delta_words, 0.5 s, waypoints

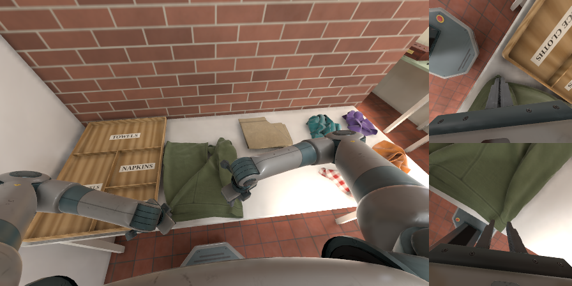R 90 673 229, 0 100 0, 86 0 52, 34. L -208 742 188, -3 96 26, -75 -19 63, 3. Base. Head -7 51. Camera 1564, 0 78 63, 100 0 0

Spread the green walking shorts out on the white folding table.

R left 8 down 27 near 6 cw 21 open 3 L right 0 tipaway 0 B500500500
